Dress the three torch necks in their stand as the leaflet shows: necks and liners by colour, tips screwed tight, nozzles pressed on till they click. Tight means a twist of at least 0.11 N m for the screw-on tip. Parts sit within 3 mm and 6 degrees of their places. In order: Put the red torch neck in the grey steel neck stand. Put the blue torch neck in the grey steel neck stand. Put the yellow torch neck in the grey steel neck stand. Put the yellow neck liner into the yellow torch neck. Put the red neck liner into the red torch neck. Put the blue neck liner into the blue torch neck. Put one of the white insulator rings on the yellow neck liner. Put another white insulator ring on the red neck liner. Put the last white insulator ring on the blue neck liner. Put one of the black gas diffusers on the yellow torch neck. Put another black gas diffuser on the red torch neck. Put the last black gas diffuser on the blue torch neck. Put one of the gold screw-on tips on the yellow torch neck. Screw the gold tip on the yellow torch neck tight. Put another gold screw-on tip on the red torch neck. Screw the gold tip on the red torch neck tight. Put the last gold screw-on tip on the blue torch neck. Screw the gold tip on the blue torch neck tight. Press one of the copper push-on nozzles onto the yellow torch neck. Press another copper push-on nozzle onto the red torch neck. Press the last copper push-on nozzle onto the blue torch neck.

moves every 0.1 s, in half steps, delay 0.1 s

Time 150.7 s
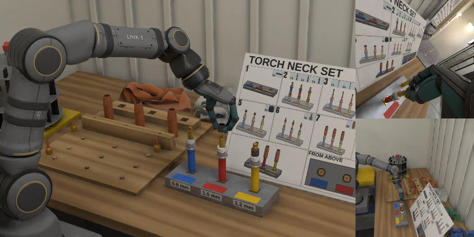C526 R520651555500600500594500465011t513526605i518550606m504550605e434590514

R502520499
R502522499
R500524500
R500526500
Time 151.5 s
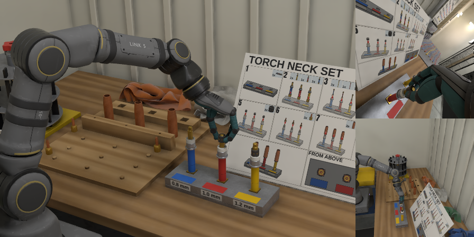C526 R520659555500600500594500465011t513526605i518550606m504550605e435590515

R502516499
R502510501
hold
hold
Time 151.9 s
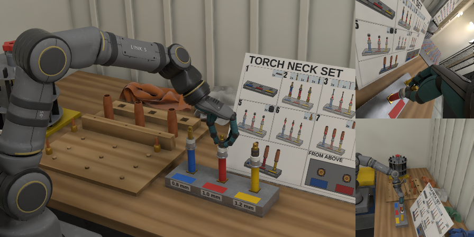C526 R521661555500600500594500465011t513526605i518550606m504550605e436590516

hold
R500500500
hold
Rt501504499i499497499m500499500
Rt500501500i500499500m500499500
Rt500499500i500501500m500501500
Rt500498500i500502500m500502500
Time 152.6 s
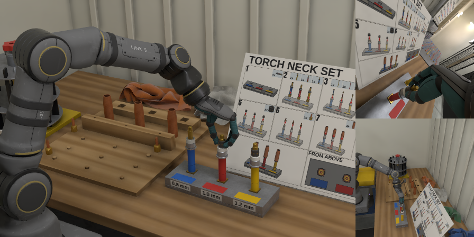C526 R520661555500600500594500465013t513525605i518551606m504551606e436590516

Rt500498500i500502500m500503500
Rt500497500i500503500m500503500
Rt500494500i500508500m500508500
Rt500495499i500507499
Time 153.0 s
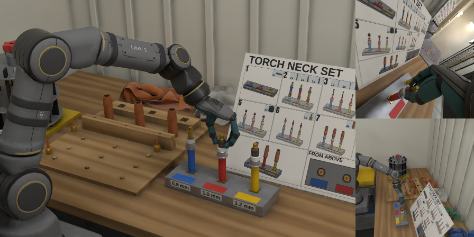C526 R521661555500600500594500465019t513523605i518554606m504554606e436590516

hold
Rt500499500
hold
hold
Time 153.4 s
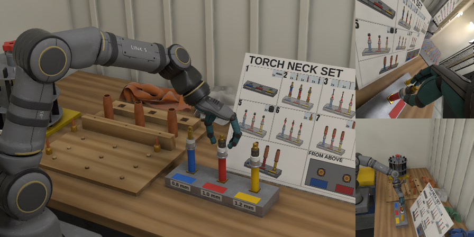C526 R521661555500600500594500465029t513518605i518560605m504560606e436590516

R500490500
R500474500
R493454512
R479440531
R458448559498498501500
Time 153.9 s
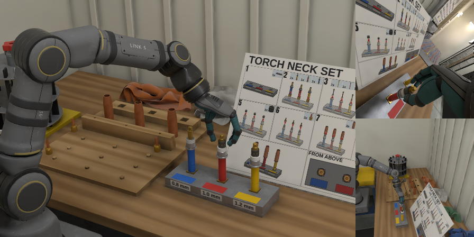C526 R520657556500600500594500465029t513519605i518560605m504560606e435590515

R437472588495498504500
R422504609493498504500
R415526621491498505500
R414540624490498503500
